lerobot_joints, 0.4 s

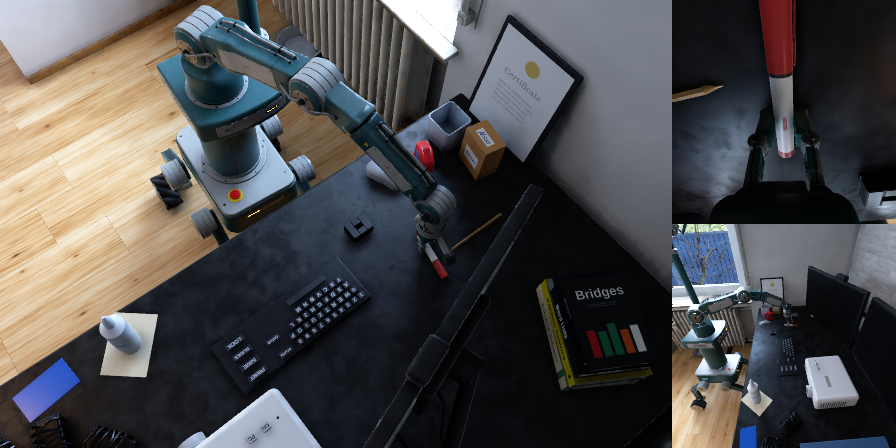R joints -19 70 50 -1 57 26, 678 220 12, 5 0 -100, -12 -99 -1, 15. Camera 1114 -317 1435, -38 24 -89, 54 84 0
{"j1.pos": -18.7, "j2.pos": 70.3, "j3.pos": 49.7, "j4.pos": -1.0, "j5.pos": 57.3, "j6.pos": 26.0, "grip.pos": 22}

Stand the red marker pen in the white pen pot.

{"j1.pos": -18.7, "j2.pos": 68.9, "j3.pos": 50.5, "j4.pos": -0.9, "j5.pos": 58.0, "j6.pos": 26.0, "grip.pos": 0}
